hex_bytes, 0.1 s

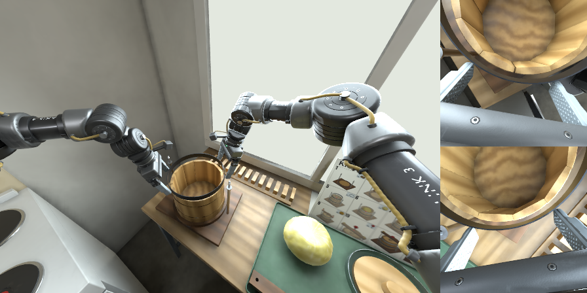R 16 460 446, -29 95 -10, -30 1 95, 107. L -211 461 373, 28 95 10, 31 1 -95, 108. Base. Camera 682, 0 62 78, 100 0 0

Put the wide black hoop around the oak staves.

8008008008008008000A27F780080D80080080008B800800800
